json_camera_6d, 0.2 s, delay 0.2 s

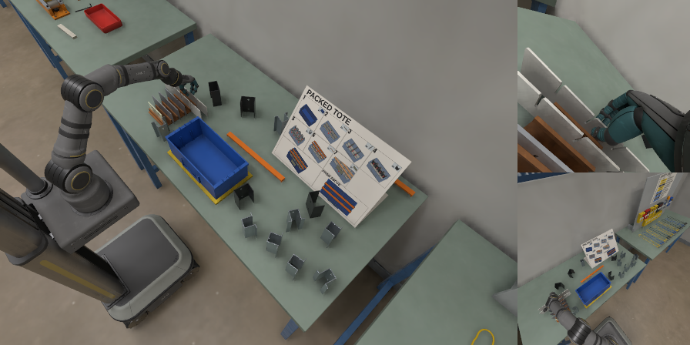R -296 -341 1354, -1 53 85, 74 -57 36, 10, tips 13 28 104, 18 51 105, 4 51 105. Base. Camera 1031, 0 -52 -85
{"arm": {"position": [-0.296, -0.341, 1.354], "rotation": [-0.671, -0.630, 0.390, 0.741, -0.567, 0.359], "gripper": 0.010, "thumb": [0.013, 0.028, 0.104], "index": [0.018, 0.051, 0.105], "middle": [0.004, 0.051, 0.105]}, "base": [0.000, 0.000, 0.000]}

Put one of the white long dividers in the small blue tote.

{"arm": {"position": [-0.295, -0.340, 1.356], "rotation": [-0.671, -0.630, 0.390, 0.741, -0.567, 0.359], "gripper": 0.003, "thumb": [0.013, 0.033, 0.105], "index": [0.018, 0.047, 0.105], "middle": [0.004, 0.047, 0.105]}, "base": [0.000, 0.000, 0.000]}
